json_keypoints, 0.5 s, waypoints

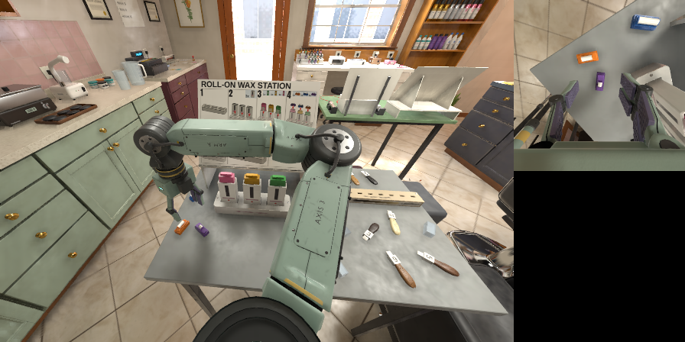R 571 212 111, 1 1 -100, 83 -56 0, 68. Base. Camera 241 0 537, 76 0 -65, 0 -100 0
{"arm": {"points": [570.3, 211.1, 230.9, 534.5, 236.6, 110.8, 608.0, 187.4, 111.0]}, "base": [0.0, 0.0, 0.000]}

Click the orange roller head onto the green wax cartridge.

{"arm": {"points": [568.5, 253.2, 200.6, 528.0, 270.6, 80.6, 609.1, 235.2, 80.7]}}
